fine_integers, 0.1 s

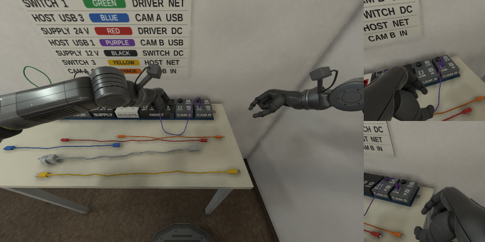R 520 -277 167, 3 60 -80, 100 -2 2, 14, tips 16 26 124, 16 68 125, 6 43 74, -10 40 66, -21 40 59. L 515 40 171, 1 -53 -85, -100 0 -1, 13, tips 15 -27 124, 16 -67 125, 7 -44 74, -10 -40 66, -21 -39 59. Base. Head 0 35. Camera 164 -2 465, 71 0 -70, 0 -100 0
52045,-27685,16672,-18724,-18433,-6492,1444,1562,2618,12407,1581,6820,12513,581,4303,7367,-1002,4018,6568,-2124,3955,5886,51474,3997,17082,19014,-19135,5600,1317,1536,-2710,12404,1558,-6655,12510,666,-4400,7366,-977,-4005,6558,-2099,-3949,5946,0,0,0,17,6107

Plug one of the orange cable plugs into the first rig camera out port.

52030,-25591,15994,-19653,-19561,-5067,718,1562,3418,12207,1581,6120,12313,581,4303,7267,-1002,4018,6468,-2124,3855,5886,51663,8463,16351,20015,-20152,4103,614,1636,-3510,12204,1658,-5755,12310,666,-4400,7266,-977,-4005,6458,-2099,-3949,5846,-1,0,-2,17,6102
